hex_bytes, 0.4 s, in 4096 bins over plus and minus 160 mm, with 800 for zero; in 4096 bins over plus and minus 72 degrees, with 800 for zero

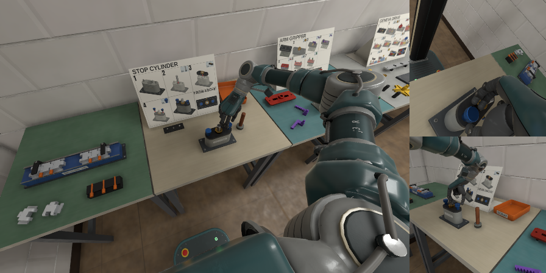R 111 542 456, -1 100 0, -70 -1 -71, 32, tips 15 23 124, 24 71 125, 6 69 125, -10 40 66, -21 39 60. Base. Head -20 55. Camera 671, 0 82 57, 100 0 0

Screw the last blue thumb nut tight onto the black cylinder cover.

8008078017F77FE2E2A8A800800800800800800800800800800800800800800800800800800800800
